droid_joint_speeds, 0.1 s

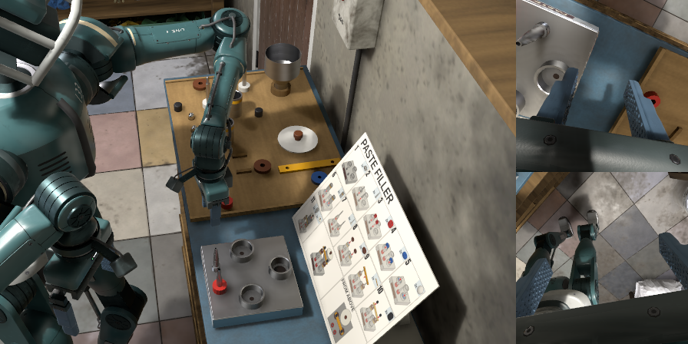R joints 118 70 -83 125 -62 110 -119, 310 -279 389, 0 0 -100, 0 -100 0, 110. L joints 88 44 -105 125 80 -78 -60, 343 144 138, -1 1 -100, -62 79 1, 48. Torso joints 489. Base. Camera 695 -754 1227, -19 68 -71, 95 30 3

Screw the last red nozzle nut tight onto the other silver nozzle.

[-0.02, 0.01, -0.01, 0.01, -0.02, -0.02, -0.01, 0.00, -0.05, 0.56, -0.17, 0.10, -0.11, 0.20, 1.10, 0.56, 0.008, 0.000, 0.000, 0.00]
